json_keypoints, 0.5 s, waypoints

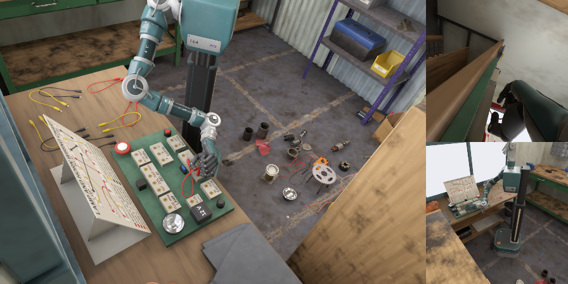R 521 114 842, 83 -48 -27, 52 85 8, 11, tips 18 28 107, 17 65 108, 6 43 74, -10 41 65, -22 40 58. Base. Camera 1211 182 1791, -67 -3 -74, -19 97 14
{"arm": {"points": [421.0, 171.9, 874.8, 512.8, 100.9, 840.8, 528.8, 126.9, 843.4], "thumb": [18.0, 28.4, 106.7], "index": [17.5, 64.8, 108.0], "middle": [6.3, 43.2, 73.8], "ring": [-9.9, 40.9, 64.7], "little": [-21.7, 39.6, 58.2]}, "base": [0.0, 0.0, 0.000]}

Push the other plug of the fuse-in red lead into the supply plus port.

{"arm": {"points": [401.2, 178.8, 901.6, 493.8, 111.3, 863.0, 509.1, 138.1, 865.0], "thumb": [18.2, 27.7, 107.2], "index": [17.4, 64.5, 107.9], "middle": [6.3, 43.4, 74.3], "ring": [-9.9, 39.9, 65.7], "little": [-20.7, 38.6, 59.4]}}
